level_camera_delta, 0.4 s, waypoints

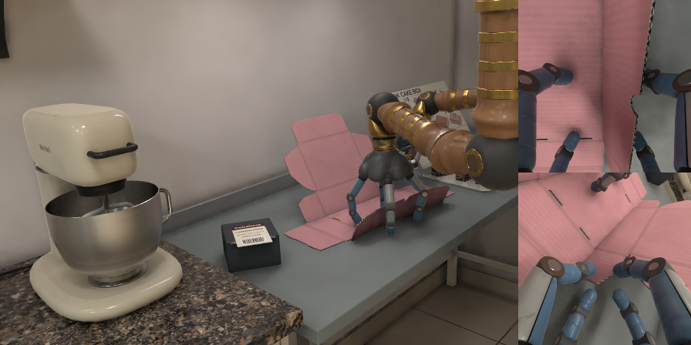R 371 430 1419, -62 64 -46, -66 -11 75, 42, tips 0 -31 179, 30 0 178, 0 30 178, -31 0 178. L 296 468 1131, 2 100 -2, 99 -2 -16, 129, tips 0 75 179, 74 1 179, -1 -74 179, -74 0 179. Base. Camera 1351, -2 27 96, 100 8 0

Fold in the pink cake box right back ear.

R510518478504495498503t500499500i501500500m500502501r499500501 L500508500497500497505t500499500i506495500m507495500r500500500 B500500500
